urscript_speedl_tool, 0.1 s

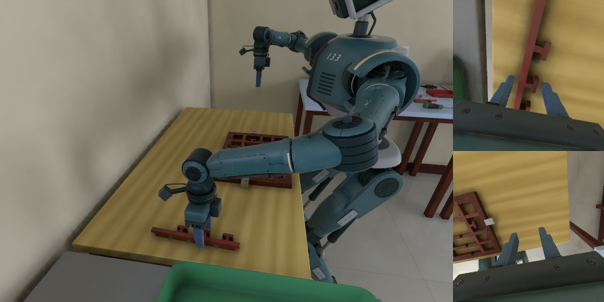R 150 346 1230, -1 100 1, 17 0 99, 39. L -58 525 484, 0 100 1, 23 -1 97, 53. Base. Camera 548, 0 50 86, 100 0 0

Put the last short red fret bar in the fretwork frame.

speedl(in_tool([0.000, 0.000, 0.000, 0.00, 0.00, 0.00]), a=5) # right
rq_move(165) # right
speedl(in_tool([0.005, -0.003, 0.010, 0.00, 0.00, 0.00]), a=5) # left
rq_move(131) # left
set_base([0.000, 0.000, 0.00])
